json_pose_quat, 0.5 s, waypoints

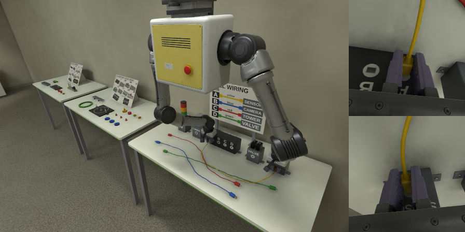R 297 -357 55, 20 0 -98, -2 100 0, 15. L 289 87 56, 20 1 -98, -2 100 0, 15. Base. Camera -674 -573 876, 61 64 -47, 70 -72 -6
{"right": {"position": [0.297, -0.357, 0.055], "rotation": [0.102, -0.009, 0.995, -0.001], "gripper": 0.015}, "left": {"position": [0.289, 0.087, 0.056], "rotation": [0.100, -0.008, 0.995, 0.002], "gripper": 0.015}, "base": [0.000, 0.000, 0.000]}

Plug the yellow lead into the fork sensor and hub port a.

{"right": {"position": [0.321, -0.357, 0.060], "rotation": [0.108, -0.010, 0.994, 0.000], "gripper": 0.000}, "left": {"position": [0.313, 0.088, 0.061], "rotation": [0.105, -0.009, 0.994, 0.002], "gripper": 0.000}}
